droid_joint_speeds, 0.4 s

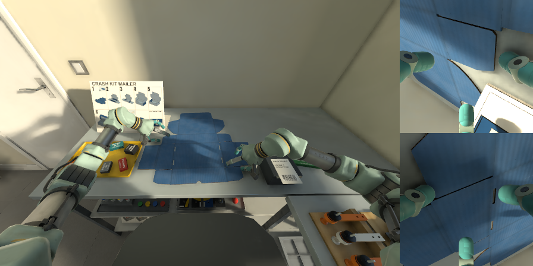R joints 56 53 -65 119 -137 80 167, 486 -172 886, 31 38 -87, 53 69 50, 73, tips 0 -44 147, 39 22 146, -39 22 146. L joints 53 31 -32 68 -132 89 110, 669 209 893, 35 -57 -75, -39 63 -67, 74, tips 0 45 147, 39 -22 146, -39 -22 146. Torso joints 368. Base. Head 0 42. Camera 109 0 1409, 74 0 -67, 0 -100 0

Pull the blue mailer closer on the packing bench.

[0.17, -0.10, 0.06, -0.32, 0.20, 0.06, -0.26, 0.47, 0.000, 0.002, -0.002, 0.000, 0.000, 0.000, 0.000, 0.000, 0.000, 0.00, 0.00, 0.00, 0.00, 0.00, 0.00, 0.00, 0.47, 0.000, 0.000, 0.000, 0.000, 0.000, 0.000, 0.000, 0.000, 0.000, 0.000, 0.000, 0.000, 0.000, 0.00, 0.00]
